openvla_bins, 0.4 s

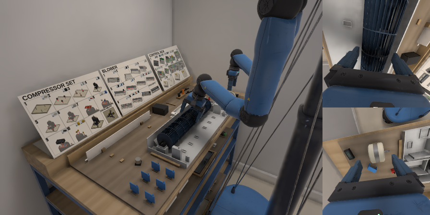R 501 -149 1419, 2 89 46, -56 39 -73, 86. L 161 40 1125, -24 76 60, -79 -51 34, 94. Base. Camera 666, -2 -89 -46

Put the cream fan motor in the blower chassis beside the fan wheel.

128 134 132 128 128 128 233 126 90 112 121 146 137 255 128 128 128
